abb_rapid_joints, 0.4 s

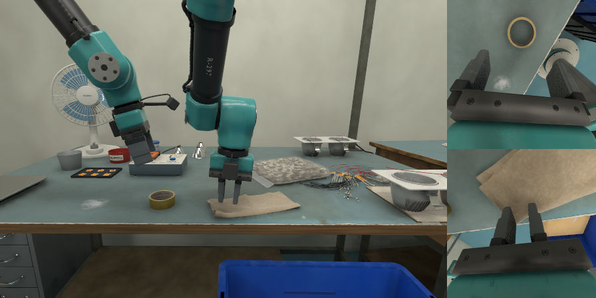R joints -19 58 92 -23 40 12, 660 -26 42, -5 6 -100, 44 -89 -8, 23. L joints -10 34 122 -36 19 -3, 579 161 137, 19 -18 -97, -71 -70 0, 90. Camera 223 -285 277, 82 52 -23, 53 -85 1
T_ROB_R: MoveAbsJ [-19.0,58.4,91.7,-22.8,40.3,12.0], vmax, fine, tool0;
T_ROB_R: g_MoveTo 22.8;
T_ROB_L: MoveAbsJ [-10.2,34.0,121.9,-36.4,18.5,-2.8], vmax, fine, tool0;
T_ROB_L: g_MoveTo 90.3;

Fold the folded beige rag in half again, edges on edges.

T_ROB_R: MoveAbsJ [-17.9,57.9,92.1,-20.9,40.6,-4.0], vmax, fine, tool0;
T_ROB_R: g_MoveTo 12.7;
